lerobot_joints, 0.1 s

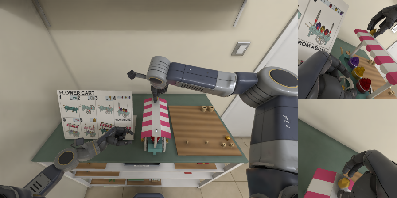R joints 19 106 -85 91 69 -90 82, 533 -37 254, 1 0 -100, 98 -19 1, 34, tips 14 22 124, 24 71 125, 6 71 125, -10 41 62, -21 40 56. L joints 107 54 -122 122 114 -27 7, 363 90 149, -2 -97 -26, -100 2 0, 14, tips 15 -26 124, 15 -68 126, 7 -44 74, -10 -40 66, -22 -40 59. Torso joints 540. Base. Head 0 41. Camera 117 1 609, 75 0 -66, 0 -100 0
{"right_j1.pos": 18.9, "right_j2.pos": 106.2, "right_j3.pos": -84.9, "right_j4.pos": 90.6, "right_j5.pos": 69.1, "right_j6.pos": -90.2, "right_j7.pos": 82.3, "right_grip.pos": 35, "right_thumb_x.pos": 14.5, "right_thumb_y.pos": 22.1, "right_thumb_z.pos": 124.4, "right_index_x.pos": 23.9, "right_index_y.pos": 71.0, "right_index_z.pos": 125.0, "right_middle_x.pos": 6.5, "right_middle_y.pos": 71.1, "right_middle_z.pos": 124.9, "right_ring_x.pos": -9.9, "right_ring_y.pos": 40.7, "right_ring_z.pos": 62.4, "right_little_x.pos": -21.4, "right_little_y.pos": 39.6, "right_little_z.pos": 56.3, "left_j1.pos": 106.8, "left_j2.pos": 54.4, "left_j3.pos": -122.4, "left_j4.pos": 122.0, "left_j5.pos": 113.6, "left_j6.pos": -27.0, "left_j7.pos": 7.1, "left_grip.pos": 15, "left_thumb_x.pos": 15.3, "left_thumb_y.pos": -26.4, "left_thumb_z.pos": 124.2, "left_index_x.pos": 15.5, "left_index_y.pos": -67.7, "left_index_z.pos": 125.7, "left_middle_x.pos": 6.5, "left_middle_y.pos": -43.6, "left_middle_z.pos": 73.9, "left_ring_x.pos": -9.8, "left_ring_y.pos": -40.0, "left_ring_z.pos": 65.8, "left_little_x.pos": -21.7, "left_little_y.pos": -39.6, "left_little_z.pos": 59.3, "t1.pos": 539.5, "forward.pos": 0.0, "left.pos": 0.0, "turn_left.pos": 0.0, "pan.pos": 0.0, "tilt.pos": 41.3}

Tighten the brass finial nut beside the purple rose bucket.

{"right_j1.pos": 18.8, "right_j2.pos": 106.3, "right_j3.pos": -84.8, "right_j4.pos": 90.4, "right_j5.pos": 69.2, "right_j6.pos": -90.3, "right_j7.pos": 82.3, "right_grip.pos": 36, "right_thumb_x.pos": 14.6, "right_thumb_y.pos": 21.5, "right_thumb_z.pos": 124.4, "right_index_x.pos": 23.9, "right_index_y.pos": 71.2, "right_index_z.pos": 124.9, "right_middle_x.pos": 6.4, "right_middle_y.pos": 71.3, "right_middle_z.pos": 124.8, "right_ring_x.pos": -9.9, "right_ring_y.pos": 40.7, "right_ring_z.pos": 64.4, "right_little_x.pos": -21.4, "right_little_y.pos": 39.6, "right_little_z.pos": 58.2, "left_j1.pos": 106.8, "left_j2.pos": 54.4, "left_j3.pos": -122.4, "left_j4.pos": 122.0, "left_j5.pos": 113.6, "left_j6.pos": -27.0, "left_j7.pos": 7.1, "left_grip.pos": 15, "left_thumb_x.pos": 15.4, "left_thumb_y.pos": -26.3, "left_thumb_z.pos": 124.3, "left_index_x.pos": 15.3, "left_index_y.pos": -67.6, "left_index_z.pos": 125.6, "left_middle_x.pos": 5.7, "left_middle_y.pos": -43.7, "left_middle_z.pos": 74.1, "left_ring_x.pos": -9.9, "left_ring_y.pos": -40.0, "left_ring_z.pos": 65.8, "left_little_x.pos": -21.7, "left_little_y.pos": -39.6, "left_little_z.pos": 59.4, "t1.pos": 539.6, "forward.pos": 0.0, "left.pos": 0.1, "turn_left.pos": 0.0, "pan.pos": 0.0, "tilt.pos": 41.3}
